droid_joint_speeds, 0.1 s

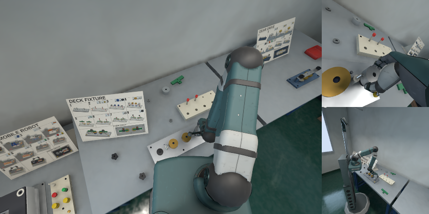R joints 11 60 141 -57 0, 393 -49 78, 0 1 -100, 98 -20 0, 48, tips 17 14 125, 24 78 125, 7 77 125. Torso joints 860. Base. Head 2 58. Camera 9 175 947, 53 2 -85, 3 -100 0

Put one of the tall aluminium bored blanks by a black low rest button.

[0.00, 0.16, -0.09, -0.08, 0.03, 0.65, -0.014, -0.002, 0.001, 0.000, 0.000, 0.000, 0.000, 0.000, 0.000, 0.000, 0.000, 0.000, 0.00, 0.00, 0.00]
